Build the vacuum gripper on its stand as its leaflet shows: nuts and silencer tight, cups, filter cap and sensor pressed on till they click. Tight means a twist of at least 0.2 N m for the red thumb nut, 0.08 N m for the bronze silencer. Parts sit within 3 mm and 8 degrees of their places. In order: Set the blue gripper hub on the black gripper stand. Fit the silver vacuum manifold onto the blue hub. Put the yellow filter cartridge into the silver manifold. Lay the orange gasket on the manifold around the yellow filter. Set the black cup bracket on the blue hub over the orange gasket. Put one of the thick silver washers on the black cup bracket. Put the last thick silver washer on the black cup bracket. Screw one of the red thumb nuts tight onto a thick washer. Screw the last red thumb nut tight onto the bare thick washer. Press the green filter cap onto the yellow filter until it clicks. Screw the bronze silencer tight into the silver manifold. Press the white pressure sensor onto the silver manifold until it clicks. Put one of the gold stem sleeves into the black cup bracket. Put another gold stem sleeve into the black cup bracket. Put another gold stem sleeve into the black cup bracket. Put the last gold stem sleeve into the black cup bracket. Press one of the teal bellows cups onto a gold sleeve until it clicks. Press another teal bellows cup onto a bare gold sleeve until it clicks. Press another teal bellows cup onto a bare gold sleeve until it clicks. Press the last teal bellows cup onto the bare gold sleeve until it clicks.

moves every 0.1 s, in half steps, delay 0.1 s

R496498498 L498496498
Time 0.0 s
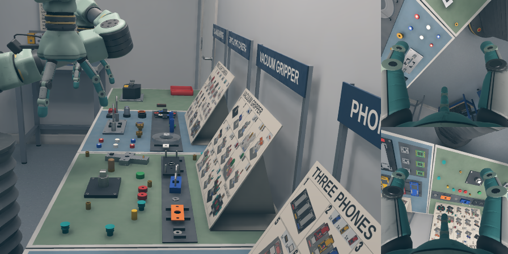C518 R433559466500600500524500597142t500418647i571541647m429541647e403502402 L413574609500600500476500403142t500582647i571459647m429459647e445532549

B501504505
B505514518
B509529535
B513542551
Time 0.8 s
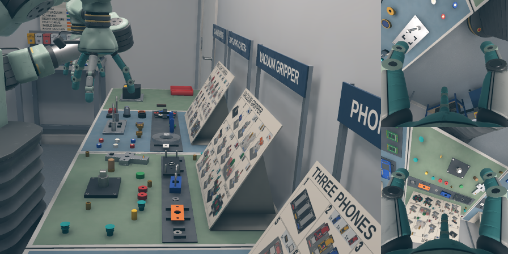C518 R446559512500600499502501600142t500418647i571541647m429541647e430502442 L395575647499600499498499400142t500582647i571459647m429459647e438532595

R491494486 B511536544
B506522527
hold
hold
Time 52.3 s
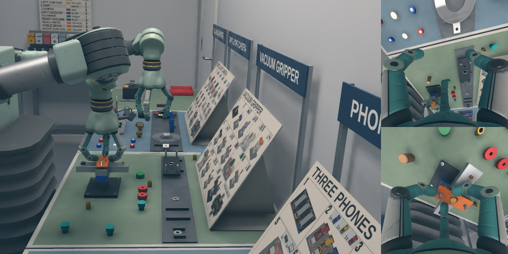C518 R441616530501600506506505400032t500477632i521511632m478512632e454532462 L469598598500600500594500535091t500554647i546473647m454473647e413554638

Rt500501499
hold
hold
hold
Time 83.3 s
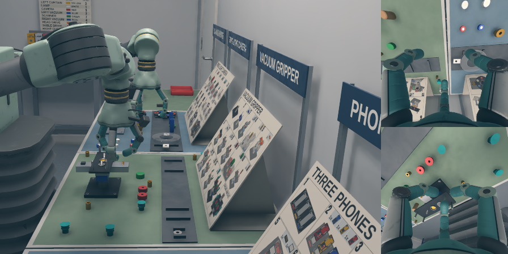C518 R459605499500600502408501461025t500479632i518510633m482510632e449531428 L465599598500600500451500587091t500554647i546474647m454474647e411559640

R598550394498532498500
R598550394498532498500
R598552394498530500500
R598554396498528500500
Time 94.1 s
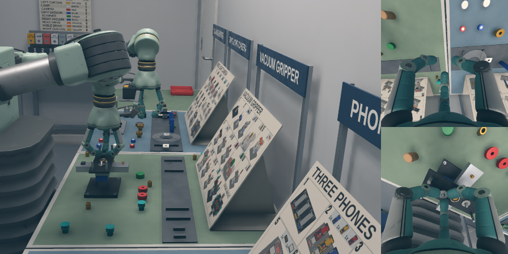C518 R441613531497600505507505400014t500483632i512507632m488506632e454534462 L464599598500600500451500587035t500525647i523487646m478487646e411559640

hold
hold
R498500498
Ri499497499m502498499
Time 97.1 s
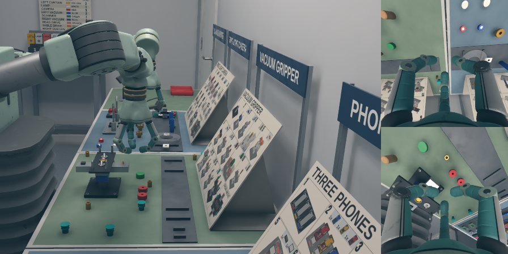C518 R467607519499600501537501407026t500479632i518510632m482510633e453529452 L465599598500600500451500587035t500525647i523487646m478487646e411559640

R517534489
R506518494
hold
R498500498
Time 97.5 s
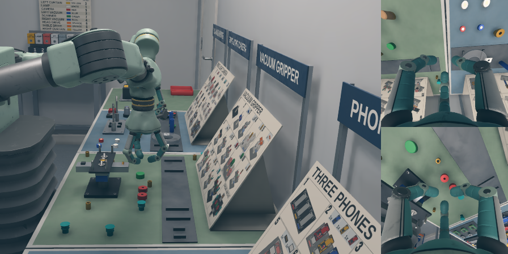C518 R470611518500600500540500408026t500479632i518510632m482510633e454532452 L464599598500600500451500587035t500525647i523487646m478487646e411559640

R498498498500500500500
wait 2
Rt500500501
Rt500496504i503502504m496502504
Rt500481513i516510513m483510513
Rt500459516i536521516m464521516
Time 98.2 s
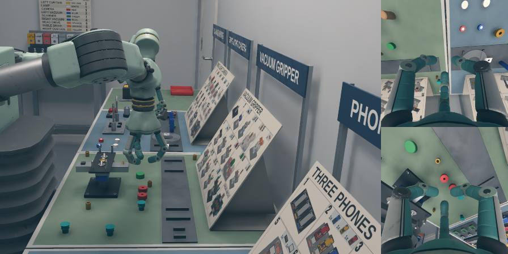C518 R470612518500600500540500408031t500477635i520511635m480512635e454532452 L464599598500600500451500587035t500525647i523487646m478487646e411559640

Rt500449510i544526510m456525510
Rt500461501i536521501m464521501
Rt500478497i520512497
hold
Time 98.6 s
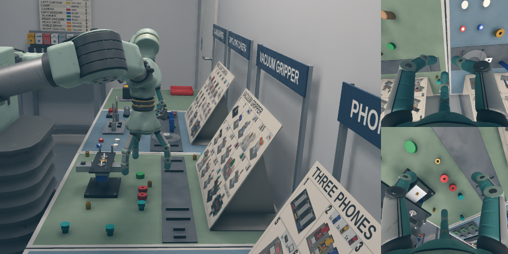C518 R470612518500600500540500408137t500423648i566538648m434538648e454532452 L464599598500600500451500587035t500525647i523487646m478487646e411559640

hold
Rt500501500i498499500m502499500
Rt500505501i495497501m505497501
Rt500525507i482489506m518489506
Rt500527507i482489505m518489505
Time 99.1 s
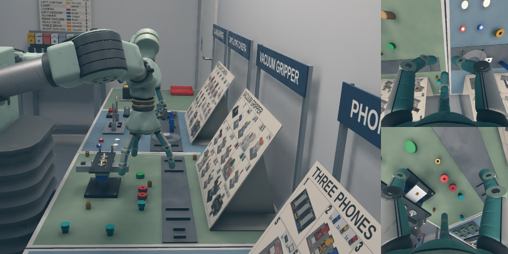C518 R470612518500600500540500408138t500422648i567539648m433538648e454532452 L464599598500600500451500587035t500525647i523487646m478487646e411559640

Rt500527505i482489504m519489504
Rt500516501i481489502m519489502
Rt500510499i482490500m518490500
Rt500507499i486492499m514492499
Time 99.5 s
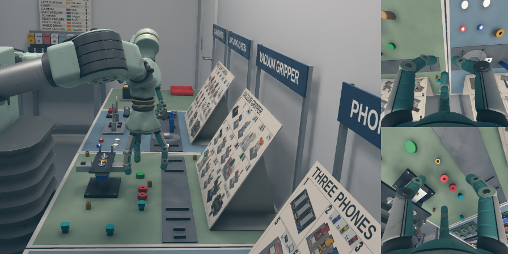C518 R470612518500600500540500408076t500454654i540523653m460523653e454532452 L464599598500600500451500587035t500525647i523487646m478487646e411559640

Rt500509498i490495498m510495498
Rt500511497i493496498m507496498
Rt500510496i494496497m506497497
Rt500510495i494497497m505497497
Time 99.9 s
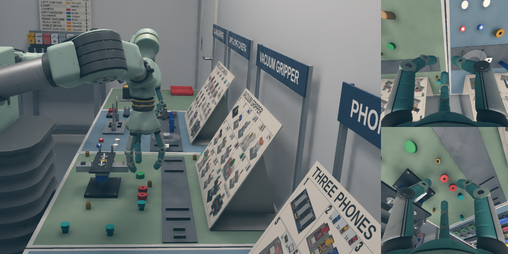C518 R470612518500600500540500408053t500465651i530517651m470517651e454532452 L464599598500600500451500587035t500525647i523487646m478487646e411559640

Rt500507496i495497497m505497497
Ri496498497m504498497
R498506498t500502499i497498498m503498498
R498522498
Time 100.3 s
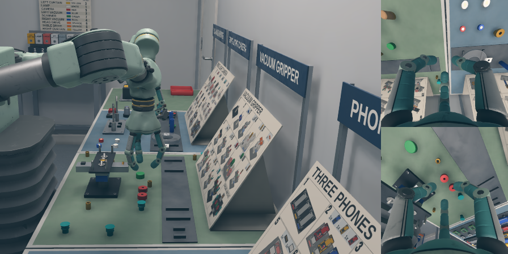C518 R470612518500600500540500408038t500473647i524514647m476514647e454532452 L464599598500600500451500587035t500525647i523487646m478487646e411559640

R498544498
R498564498
R498574498
R498574498
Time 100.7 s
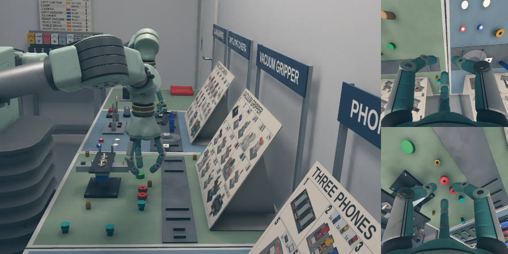C518 R470620518500600500540500408036t500474646i523513647m477513647e455538453 L464599598500600500451500587035t500525647i523487646m478487646e411559640

R498564498
R496548498
R496532498
hold
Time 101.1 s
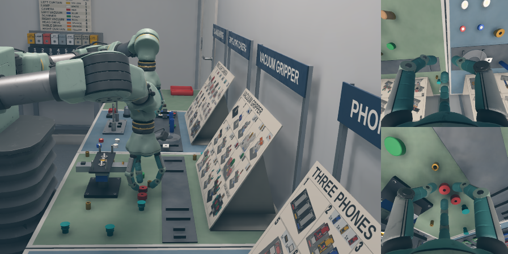C518 R470629518500600500540500408036t500474646i523513647m477513647e457544454 L464599598500600500451500587035t500525647i523487646m478487646e411559640

hold
hold
hold
Rt500504500i496498500m504498500
Rt500505500
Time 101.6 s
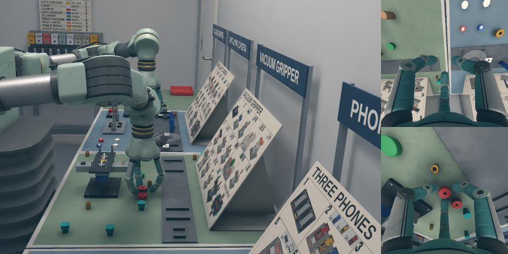C518 R469630518500600500540500408035t500475646i522513647m478513647e457544454 L464599598500600500451500587035t500525647i523487646m478487646e411559640

Ri496498500m504498500
Rt500505500i496497500m504498500
Rt500505500i496497500m504498500
Rt500505500i496497500m504497500
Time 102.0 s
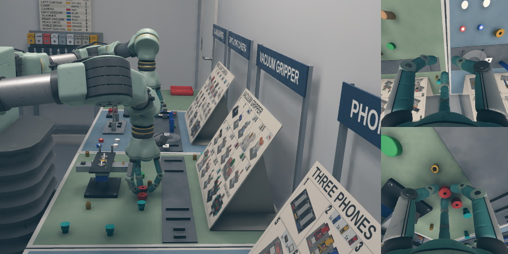C518 R469630518500600500540500408023t500481647i518510647m483510647e457544454 L464599598500600500451500587035t500525647i523487646m478487646e411559640

Rt500499500i499500500m504497500
Rt500504498i495497497m505497497
Rt500508496i489494494m510495494
Rm509495495
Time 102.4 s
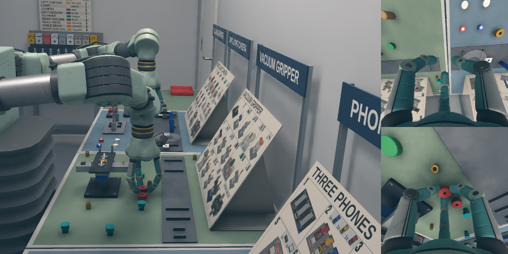C518 R469630518500600500540500408021t500482646i516509646m484509646e457544454 L464599598500600500451500587035t500525647i523487646m478487646e411559640

R498494498i491495496
R498474498500498500500
R498450498500490500500
R494424496500460500500
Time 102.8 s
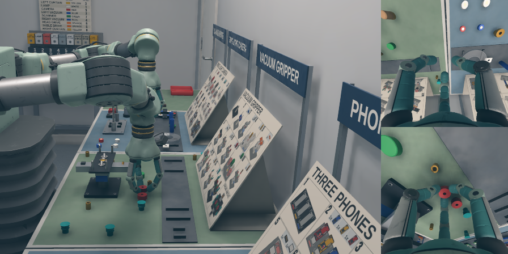C518 R470629518500600500541500409020t500482646i516509646m484509646e456543454 L464599598500600500451500587035t500525647i523487646m478487646e411559640

R488410497500430500500
R476410495500404500500
R466418496500392500500i490494495
R456432497500388500500t500509496i489493494m511494495
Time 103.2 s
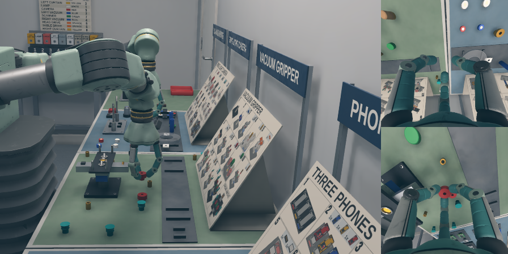C518 R468616518500600500570500428020t500482646i516509646m484509646e454533452 L464599598500600500451500587035t500525647i523487646m478487646e411559640

R450444495500386502500t500510496i488492494m512493494
R444454493500386502500t500511495i487492493
R440460494500386502500
R436464494500388500500
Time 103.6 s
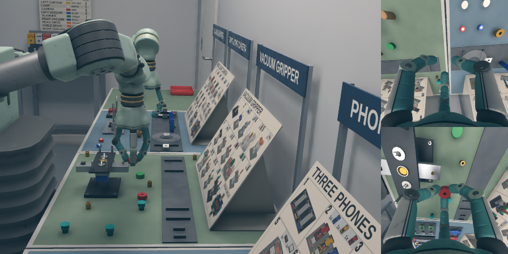C518 R459607517500600500599500489020t500482646i516509646m484509646e451526450 L464599598500600500451500587035t500525647i523487646m478487646e411559640

R432466494500388500500
R424468495500388500500
R417474493500394500500
R430492494500416500500
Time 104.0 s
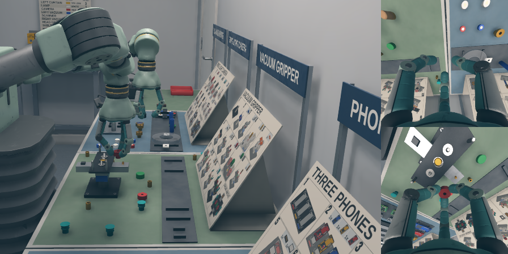C518 R450602517500600500592500540020t500483646i516509646m484509646e449521450 L464599598500600500451500587035t500525647i523487646m478487646e411559640

R448510495500442500500
R472516496500468502500
R486514497
hold
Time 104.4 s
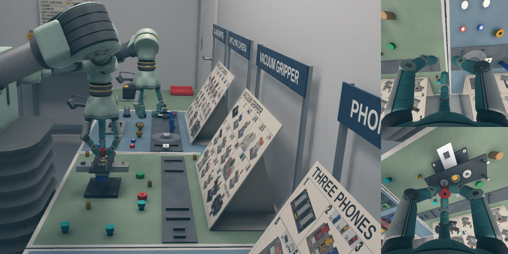C518 R442603516500600500574500567020t500483646i516509646m484509646e449521451 L464599598500600500451500587035t500525647i523487646m478487646e411559640

hold
hold
hold
hold
hold
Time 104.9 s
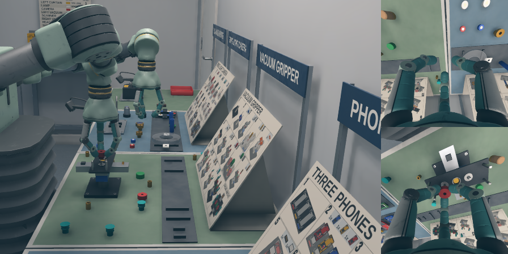C518 R442604516500600500573500568020t500483646i516509646m484509646e449521451 L464599598500600500451500587035t500525647i523487646m478487646e411559640

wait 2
R498502498502500498500
R498506498
R498510498
R498512498
R496512498
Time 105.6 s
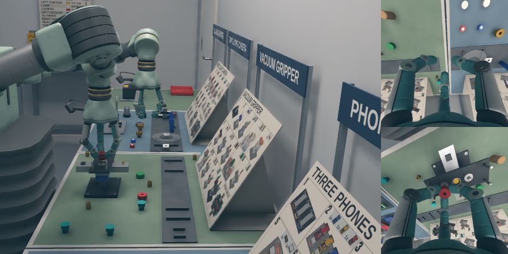C518 R442606516500600501573499568020t500483646i516509646m484509646e450522451 L464599598500600500451500587035t500525647i523487646m478487646e411559640

R496514498
R496510498
R498506498
hold
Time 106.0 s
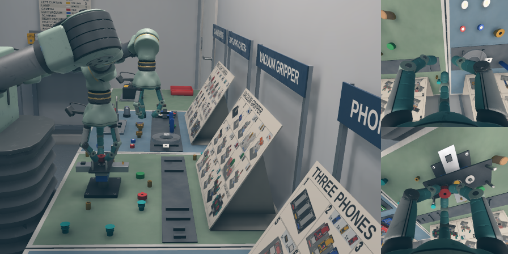C518 R442607516500600501573499568020t500483646i516509646m484509646e450523451 L464599598500600500451500587035t500525647i523487646m478487646e411559640

Rt500509496i489492494m511494494
Rt500510496i488491494m513493494
hold
R498500498500510500500i488492494
R498500498500548500500t500511495
R498500498500592500500e502504502
R498500498500626500500
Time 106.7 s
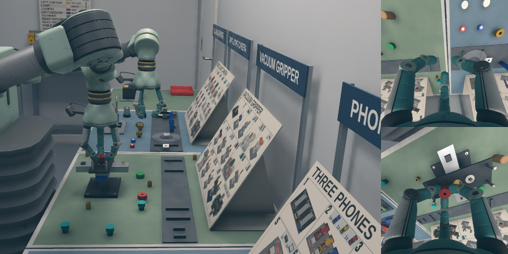C518 R442608516500600501580499560020t500483646i516508646m485509646e451524451 L464599598500600500451500587035t500525647i523487646m478487646e411559640

R498500498500642500500
R498500498500648500500
R498500498502650500500i487493493m511491493
R498500498502650500500
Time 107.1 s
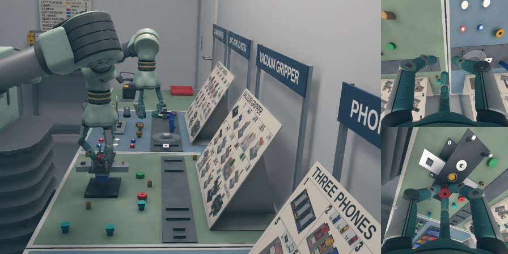C518 R442608517501600500598499481020t500483646i517508646m485510646e451525451 L464599598500600500451500587035t500525647i523487646m478487646e411559640

R498500498502650500500
R498500498502650502500
R500500498500650502500
R500500498500650502500
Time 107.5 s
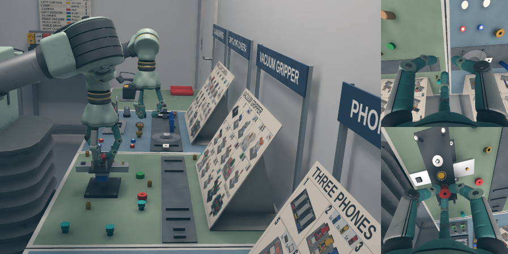C518 R441608517500600501564500423020t500483646i516508646m485509646e452528450 L464599598500600500451500587035t500525647i523487646m478487646e411559640

R500500498500650500500
R498500498500650500500
R498500496500648500500
R498500496500648500500
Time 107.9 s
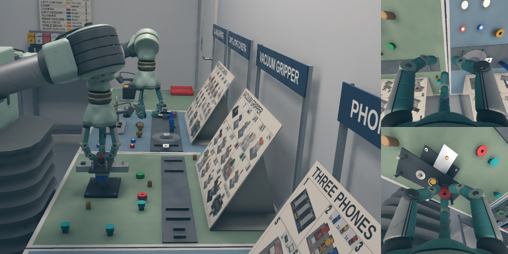C518 R442608517500600501480501402020t500483646i516508646m485509646e453531449 L464599598500600500451500587035t500525647i523487646m478487646e411559640

R498500496500648500500
R498500498500650500500
R498500498500650500500
R498498498500650500500e506522500
